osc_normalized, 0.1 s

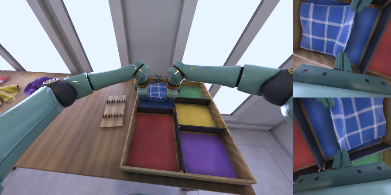R 622 -81 67, 22 7 -97, 97 -2 22, 4. L 624 48 66, 23 -12 -97, -97 -2 -23, 2. Base. Head 5 45. Camera 192 7 492, 70 6 -71, 9 -100 0

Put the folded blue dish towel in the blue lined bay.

[-0.009, 0.002, -0.011, 0.001, 0.009, 0.000, 0.96, -0.009, 0.001, -0.006, -0.002, 0.010, 0.001, 1.00, 0.000, 0.000, 0.000, 0.000, 0.000]
